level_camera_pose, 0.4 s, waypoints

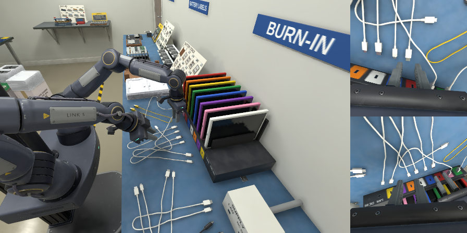R -84 489 467, 51 79 34, -23 -26 94, 22. L 12 542 639, 0 100 0, -46 0 89, 25. Base. Camera 607, 1 64 77, 100 -1 0
R479622367551579534477474594022 L503635410500600500454500589025 B500500500

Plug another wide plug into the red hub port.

L503648409
